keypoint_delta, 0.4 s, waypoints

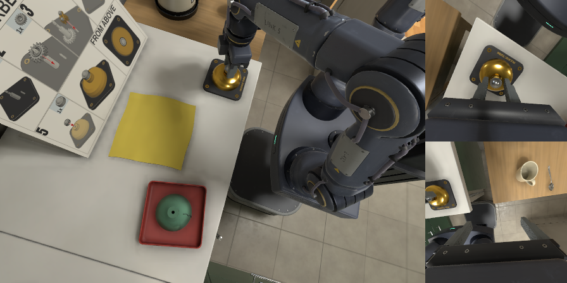R 249 401 602, 0 100 0, 34 0 94, 110. L 108 532 389, 0 100 0, 16 0 -99, 34. Base. Camera 598, 10 95 29, 99 -11 0

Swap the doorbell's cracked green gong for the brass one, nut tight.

R500500500500500500500500500 L500500501539500526462501472 B500500500
